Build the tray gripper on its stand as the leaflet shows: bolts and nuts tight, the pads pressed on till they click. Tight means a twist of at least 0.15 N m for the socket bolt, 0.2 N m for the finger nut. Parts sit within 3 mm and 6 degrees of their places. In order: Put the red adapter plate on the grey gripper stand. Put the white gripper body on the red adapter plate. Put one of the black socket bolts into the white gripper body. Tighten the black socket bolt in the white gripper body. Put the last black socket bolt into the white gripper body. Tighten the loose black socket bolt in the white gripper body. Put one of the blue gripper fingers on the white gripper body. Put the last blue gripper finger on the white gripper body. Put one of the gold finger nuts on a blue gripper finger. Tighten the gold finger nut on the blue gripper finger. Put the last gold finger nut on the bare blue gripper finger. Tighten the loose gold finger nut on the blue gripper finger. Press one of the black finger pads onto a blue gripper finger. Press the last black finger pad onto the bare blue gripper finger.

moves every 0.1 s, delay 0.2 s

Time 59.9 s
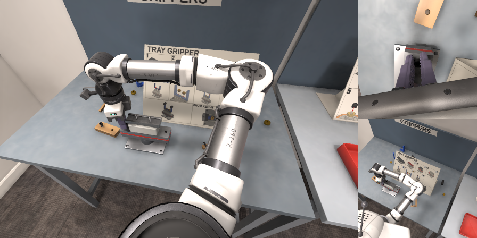C547 R451612347500600500491500600012e539552325

R500501501500521500500
R500501501500521500500
R500502501500521500500
R500502501500520500500
R500502501500520500500
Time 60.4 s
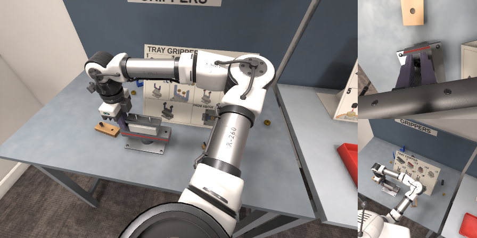C547 R452612347500600500531500595012e539549325

R500502501500521500500
R500502501500520500500
R500502501500512500500
hold
hold
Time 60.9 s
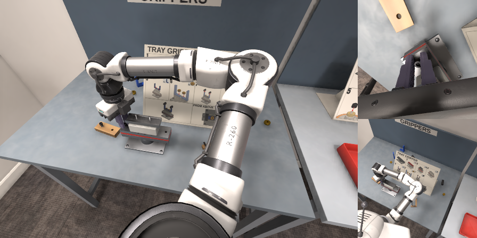C547 R452612348500600500559500581012e539546324

R500501500500501500500
R500500500
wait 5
R500499500
hold
R500498500
hold
hold
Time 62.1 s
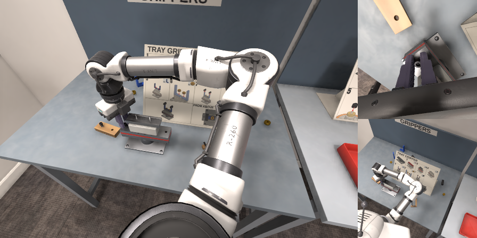C547 R452612347500600500560500580012e539546324

hold
hold
R500499500
R500500500500500500515
R500500500500500500506
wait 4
R500500500500499500500
R500500500500492500500
R500500499500484500500
R500500499500480500500
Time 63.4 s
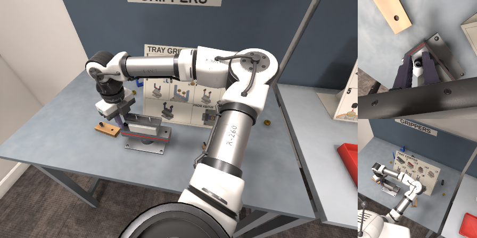C547 R452612347500600500559500581018e539546324

R500500499500480500500
R499500499500480500500
R499500499500481500500
R500500500500488500500
hold
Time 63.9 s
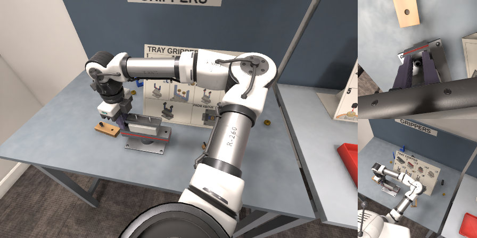C547 R452612347500600500527500596018e539549325

hold
hold
R499500499
R498500499
R498500498
R499501498
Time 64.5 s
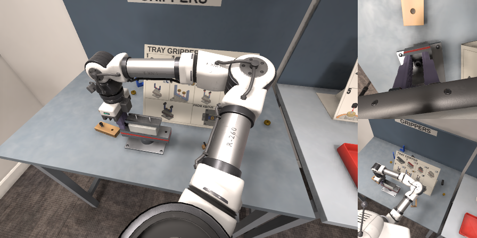C547 R451612347500600500520500598018e539549325

R501500498
R503500499
R504500498
R504500498
R504500499
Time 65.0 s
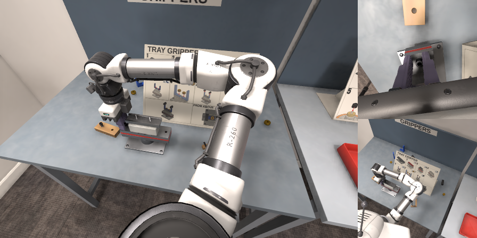C547 R452612346500600500520500598018e540549324

R504500499
R503500499
R502500499
hold
hold
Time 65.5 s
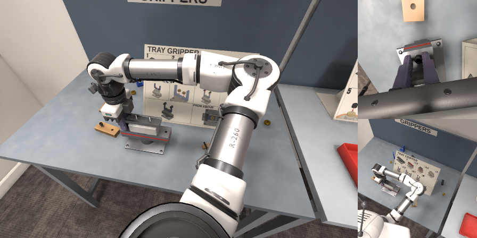C547 R453612346500600500520500598018e541549324

R500500501
R500500503
R501500504
R501500504
R499500503
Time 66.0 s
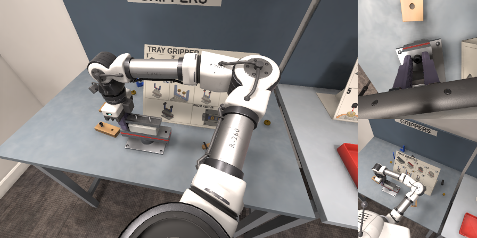C547 R454612347500600500520500598018e541549324

R497500502
R496500502
R496500502
R495500502
R495500502
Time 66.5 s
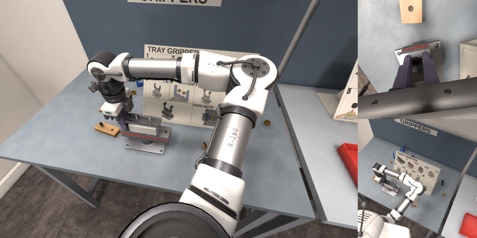C547 R452612347500600500520500598018e540550324

R497500502
hold
hold
R499500500
R499500498
R498500496
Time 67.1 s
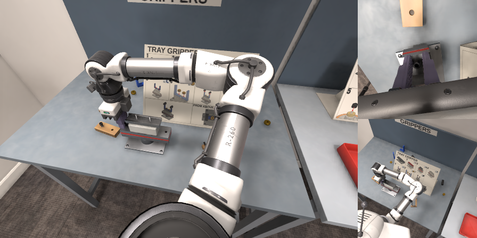C547 R451612348500600500520500598018e539550325

R499500495
R502500495
R505501497
R507501497
R507501497
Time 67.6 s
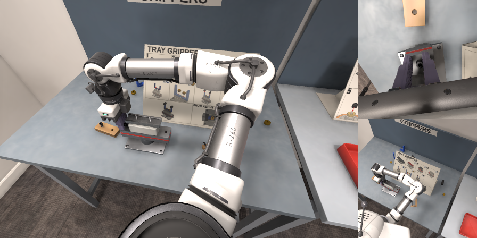C547 R452612346500600501520500598019e540549324

R506501499
R504501502
R502501504
R501501505
R498501504
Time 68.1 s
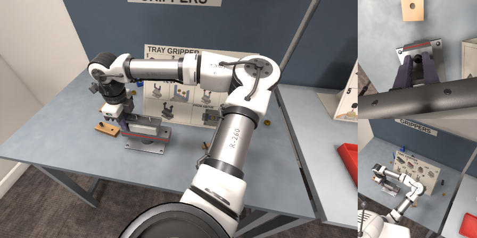C547 R454612347500600500520500598018e541549324

R495501503
R493501503
R493501503
R495501500
R497501498500500500500
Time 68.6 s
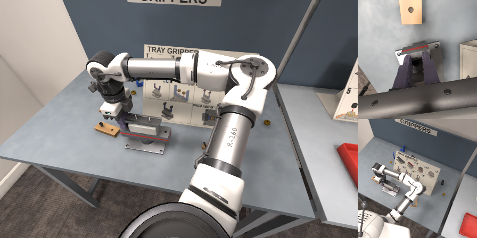C547 R452612348500600500520500598018e539550325

R498501496
R498501494
R501501495
R505501497
R507501497
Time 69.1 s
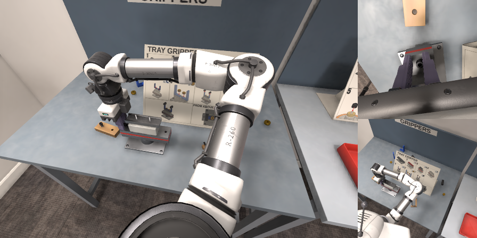C547 R451612346500600500520500598019e539549325

R508501497
R506501499
R503501502
R502502504
R501502505
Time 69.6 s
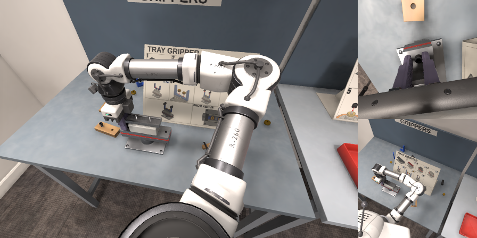C547 R453612346500600500520500598017e541549324

R499502505
R496502504
R493501504
R492501503
R494501501
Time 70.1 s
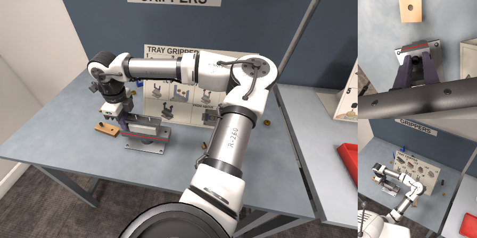C547 R452612348501600500520500598018e539549325

R497501499
R498501496
R498501495
R501501496
R504501497
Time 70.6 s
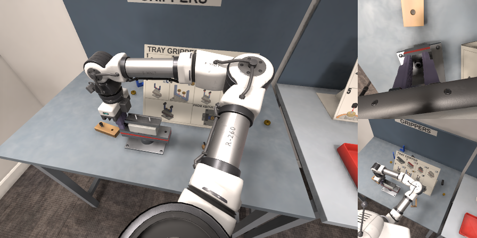C547 R451612346500600500520500598018e538549325

R506501497
R507501497
R507501499
R505501502
R503501504
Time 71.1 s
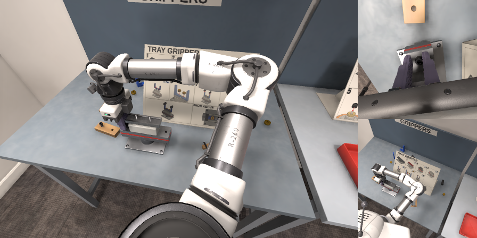C547 R453612346500600500520500598018e541549324

R502501505
R499501504
R495501504
R493502504
R492502503
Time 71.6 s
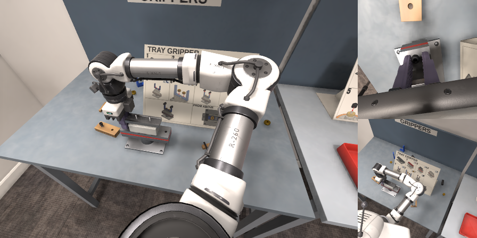C547 R453612348501600500520500598019e540549324

R493502503
hold
hold
hold
R498500500
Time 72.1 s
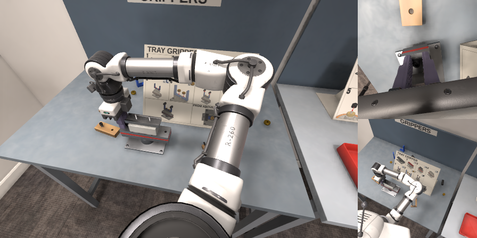C547 R451612348501600500521500598018e538549325

R497499498
R498499496
R499499495
R502499497
R503499498
R504500497
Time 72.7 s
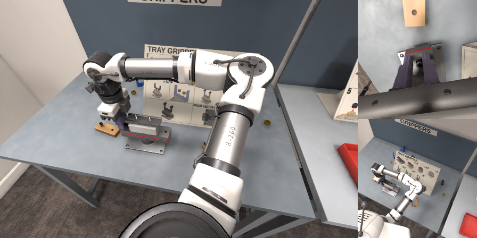C547 R451612346500600500520500598018e539549325

R504500497
R504500497
R504500497
R503500498
R502500498
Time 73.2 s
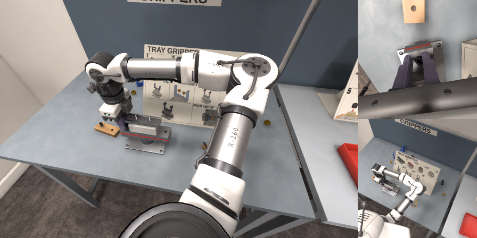C547 R453612346500600500520500598019e541549324

hold
R500500498
hold
R500500500
R500500502
R501500504
R501500505
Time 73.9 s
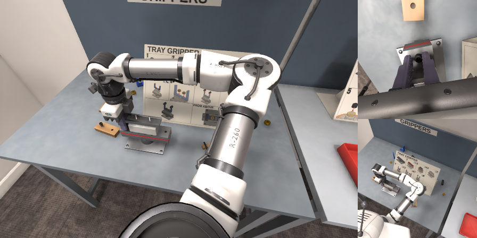C547 R453612346500600500520500598018e541549324

R499500504
R497500502
R496500502
R496500502
R496500502
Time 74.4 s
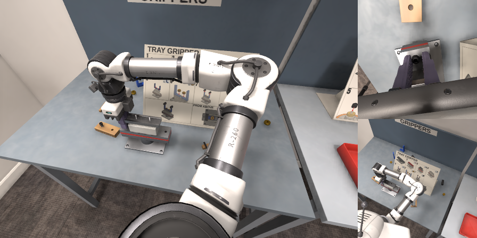C547 R453612347500600500520500598018e540549324

R496500502
R497500502
hold
hold
hold
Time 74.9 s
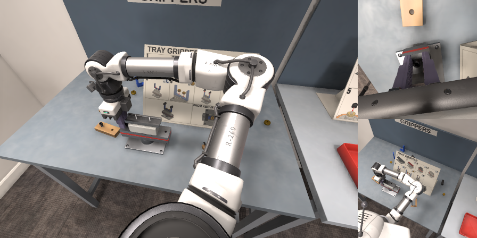C547 R451612348500600499520500598018e538549325

R499500500
R498499498501498500500
R499499497500486500500
R500499497500473500500
R501500498500467500500
R501501498500468500500
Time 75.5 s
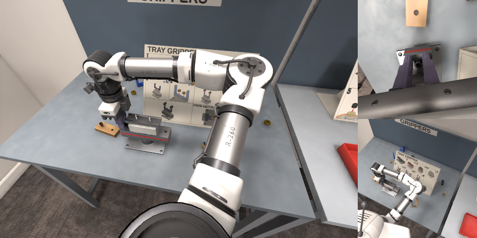C547 R451611347500600500500500600018e538550325

R500501499500480500500
hold
R500500500500499500500
hold
hold
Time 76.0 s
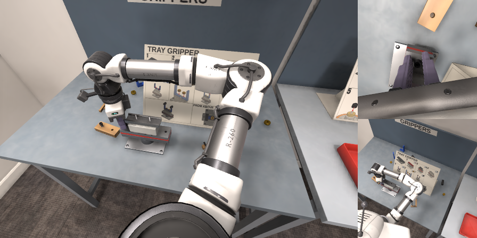C547 R451612346500600500470500595018e539553326

R500500500500500500482
hold
hold
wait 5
R499500501500514500500
R499500502500528500500
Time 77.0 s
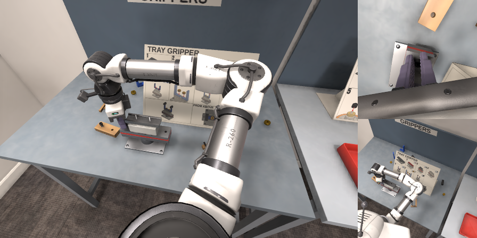C547 R451612346500600500470500595012e539553326

R499500503500534500500
R499500503500535500500
R500500503500535500500
R500500502501534500500
R500500503501534500500
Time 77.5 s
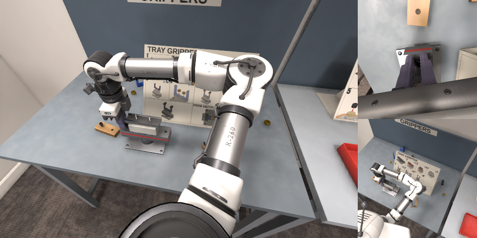C547 R451612347501600499527500596012e538548325

R500500503500532500500e500494498
R500500502500521500500
hold
hold
hold
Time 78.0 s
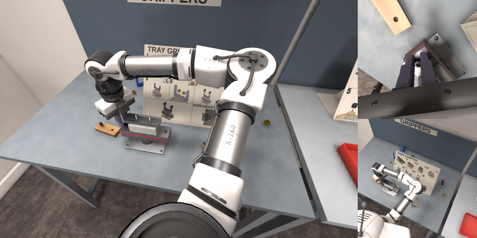C547 R452612348501600499565500576012e538545324

R500500501501500500515
R500500501501500500505
hold
hold
hold
hold
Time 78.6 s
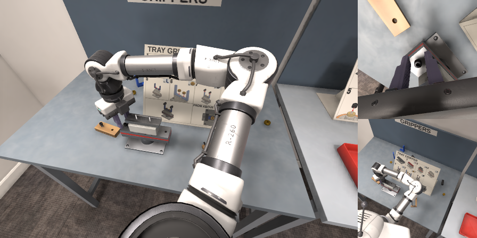C547 R452612348501600500565499576026e538545324

hold
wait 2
R499500499500481500500
R498500498499462500500
R499501497499454500500
R499501498500453500500
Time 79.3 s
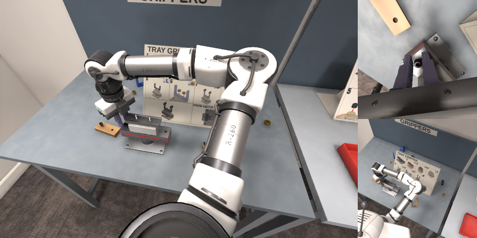C547 R451612348501600500543500590017e538547325

R500500498500453500500
R500500497500457500500
R501500498500473500500
R501500499500490500483
R500500500
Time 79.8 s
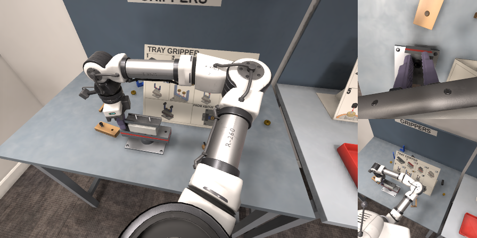C547 R451612346500600500472500596017e539553326

hold
hold
hold
hold
hold
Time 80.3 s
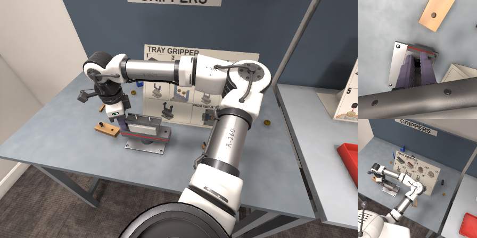C547 R451612346501600500469500595012e539553326

hold
R499500502500514500500
R499500503500529500500
R499500503500536500500
R499500503501536500500
R499500503501536500500
R499500503501536500500
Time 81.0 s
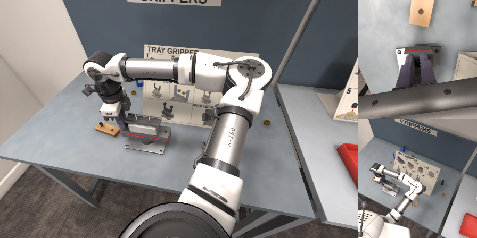C547 R451612347501600500514500599012e538550325

R500500503501536500500
R500500502501534500500
R500500502500522500500
hold
hold
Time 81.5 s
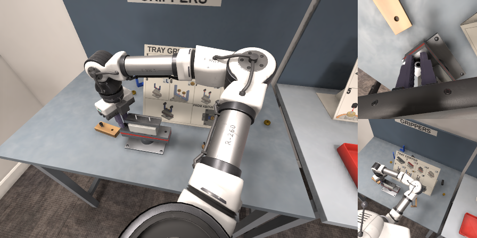C547 R452612348501600499566500575012e538545324

R499499501501500501515
R499499501501500501505
hold
hold
hold
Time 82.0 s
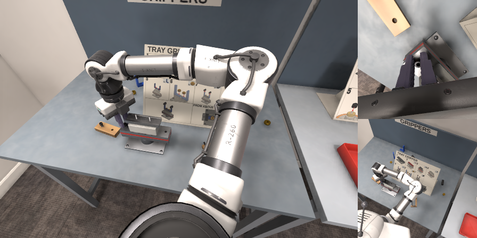C547 R452612348501600500566500575012e538545324

R499500500
hold
hold
hold
R500500499500481500500
R499500498500462500500
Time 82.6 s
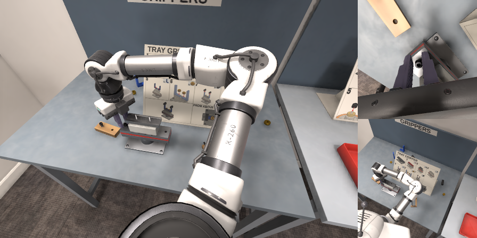C547 R451612348500600500566500575017e538545324

R499500497500454500500
R499500497500453500500
R500500497500452500500
R500500498499456499500
R501500499500472500500
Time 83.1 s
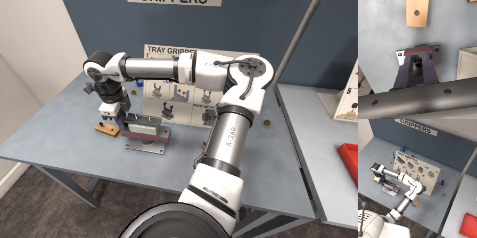C547 R451612346500600500485500599017e539551325

R500500500500489500483
hold
hold
hold
hold
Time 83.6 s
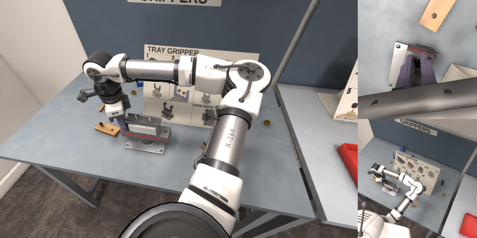C547 R451612346500600500468500595012e539553326

hold
R499501502501515500500
R499501502501530500500
R499501503500536500500
R500501503500536500500
R500501503501536500500
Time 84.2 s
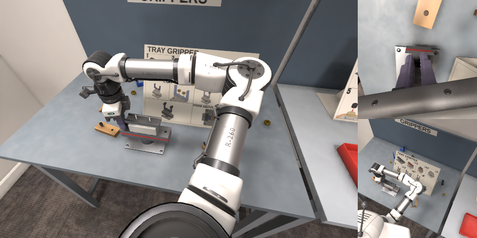C547 R451612347501600500508500600012e538550326

R500501502501536500500e500494498
R501501502501535500500
R501501502500533500500
R501501501500521500500
hold
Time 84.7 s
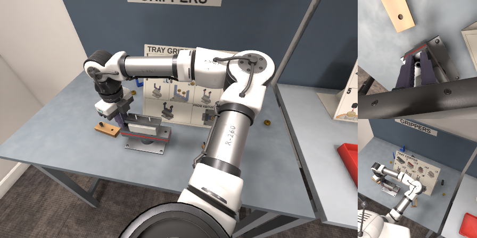C547 R451612348501600500561500579012e538546324

R500501500500501500500
hold
R500501500500500500514
R500501500500500500505
hold
hold
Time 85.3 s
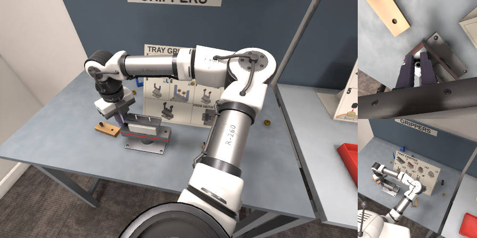C547 R451612348501600500567500574012e538546324

hold
hold
hold
hold
hold
hold
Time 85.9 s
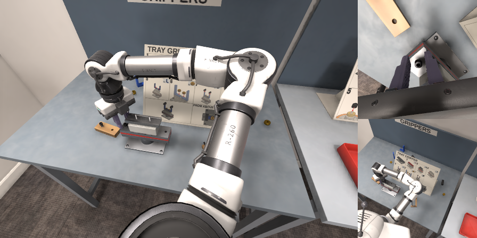C547 R451612348501600500567500574017e538546324

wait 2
R499499499500480500500
R498499498500461500500
R499500498500453500500
R499500498500453500500
R500500497500453500500
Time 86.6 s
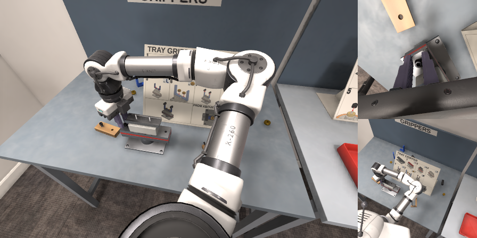C547 R451612347500600500527500596017e538549325

R500501497499456500500
R501501499500472500500
R500500500500489500483
hold
hold
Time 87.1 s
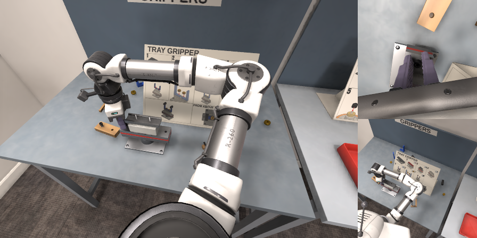C547 R451612346500600500469500595017e539554326

hold
hold
hold
hold
hold
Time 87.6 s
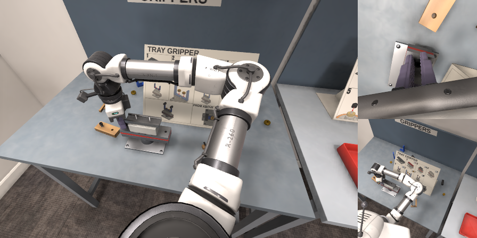C547 R451612346501600500468501595012e539554326

R499500502501515500500
R499501503501529500500
R499500503501535500500
R500500503501536500500
R500500503501536500500
R501500503501536500500
